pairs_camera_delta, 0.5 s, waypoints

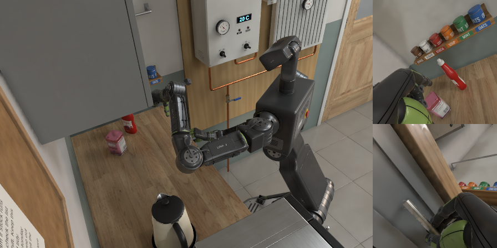R -4 106 1802, -89 37 26, -44 -58 -69, 0, tips 15 38 124, 21 51 124, 4 55 125, -13 55 121, -28 52 110. L -131 -78 1369, -11 65 75, 74 56 -38, 72, tips 15 13 123, 15 -106 124, 6 -44 74, -10 -40 66, -22 -39 59. Base. Camera 2002, -9 -78 -62

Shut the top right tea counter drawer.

R: position x=-9 y=+2 z=-3 rotation rx=+0.0 ry=+0.4 rz=+0.1 grip=-1 thumb thumb_x=+2 thumb_y=+23 thumb_z=-10 index index_x=+0 index_y=-4 index_z=-2 middle middle_x=+1 middle_y=-6 middle_z=-2 ring ring_x=+1 ring_y=-5 ring_z=-1 little little_x=+0 little_y=+0 little_z=+0 | L: position x=+0 y=+0 z=+0 grip=-1 thumb thumb_x=+0 thumb_y=+0 thumb_z=+0 index index_x=+0 index_y=+0 index_z=+0 middle middle_x=+0 middle_y=+0 middle_z=+0 ring ring_x=+0 ring_y=+0 ring_z=-1 little little_x=+0 little_y=+0 little_z=+0 | base forward=+0 left=+0 turn_left=+0.0
